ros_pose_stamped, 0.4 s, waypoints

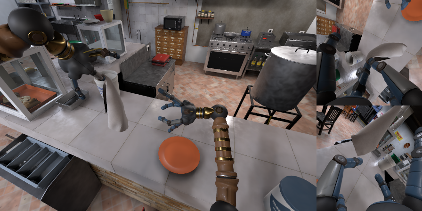R 592 -619 241, 59 78 -20, 80 -60 0, 60, tips 0 -40 179, 146 0 157, 0 40 179, -145 0 159. L 692 -360 474, 47 -40 -79, -85 -45 -28, 0, tips 0 10 183, 115 0 177, 0 -6 182, -116 0 177. Camera 88 -375 771, 70 -30 -65, -40 -92 -1
right_pose: {position: {x: 0.5925, y: -0.6186, z: 0.2405}, orientation: {x: -0.694, y: -0.348, z: -0.564, w: 0.282}}
right_gripper: {position: 0.0598}
right_thumb: {thumb_x: 0.0000, thumb_y: -0.0397, thumb_z: 0.1791}
right_index: {index_x: 0.1459, index_y: 0.0000, index_z: 0.1574}
right_middle: {middle_x: -0.0001, middle_y: 0.0397, middle_z: 0.1787}
right_ring: {ring_x: -0.1449, ring_y: 0.0000, ring_z: 0.1587}
left_pose: {position: {x: 0.6920, y: -0.3601, z: 0.4736}, orientation: {x: 0.788, y: -0.523, z: 0.323, w: 0.036}}
left_gripper: {position: 0.0000}
left_thumb: {thumb_x: 0.0000, thumb_y: 0.0098, thumb_z: 0.1828}
left_index: {index_x: 0.1152, index_y: 0.0000, index_z: 0.1774}
left_middle: {middle_x: -0.0005, middle_y: -0.0064, middle_z: 0.1822}
left_ring: {ring_x: -0.1157, ring_y: 0.0000, ring_z: 0.1774}

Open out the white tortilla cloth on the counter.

right_pose: {position: {x: 0.5907, y: -0.6143, z: 0.2413}, orientation: {x: -0.696, y: -0.350, z: -0.560, w: 0.281}}
right_gripper: {position: 0.0588}
right_thumb: {thumb_x: 0.0000, thumb_y: -0.0373, thumb_z: 0.1790}
right_index: {index_x: 0.1456, index_y: 0.0000, index_z: 0.1570}
right_middle: {middle_x: -0.0002, middle_y: 0.0378, middle_z: 0.1787}
right_ring: {ring_x: -0.1464, ring_y: 0.0000, ring_z: 0.1579}
left_pose: {position: {x: 0.6930, y: -0.3582, z: 0.4741}, orientation: {x: 0.793, y: -0.515, z: 0.324, w: 0.033}}
left_gripper: {position: 0.0002}
left_thumb: {thumb_x: 0.0000, thumb_y: -0.0107, thumb_z: 0.1715}
left_middle: {middle_x: 0.0002, middle_y: 0.0177, middle_z: 0.1687}
